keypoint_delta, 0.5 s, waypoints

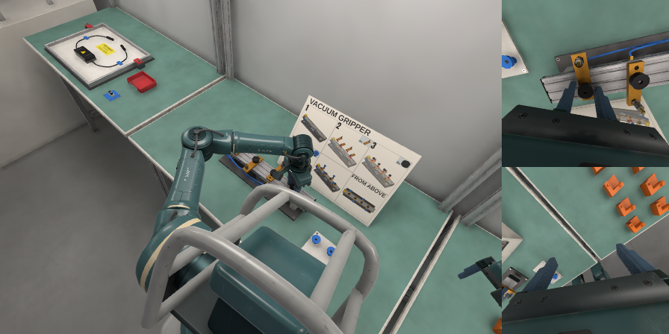R 503 647 131, 0 100 0, 32 0 -95, 110. L 153 828 541, 0 100 0, -36 0 93, 34. Base. Camera 923, 0 80 60, 100 0 0

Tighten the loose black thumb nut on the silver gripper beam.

R500500500 L500499500466500452534500547 B500500500
